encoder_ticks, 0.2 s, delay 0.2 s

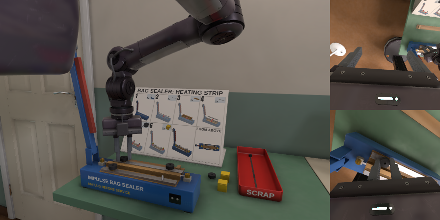R joints 79 17 -105 98 -73 -13 138, 392 -26 86, 0 -1 -100, 52 -85 0, 23. L joints 141 43 -132 96 -84 34 131, 494 289 402, 0 0 -100, 0 -100 0, 110. Torso joints 816. Base. Camera -130 -349 341, 92 33 -18, 34 -94 0
2942,2246,855,3158,1212,1896,3620,23,3650,2534,547,3135,1093,2438,3540,110,816,0,0,2048

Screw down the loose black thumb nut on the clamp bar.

2946,2244,851,3157,1213,1901,3575,37,3651,2535,547,3136,1093,2438,3540,110,817,0,0,2048
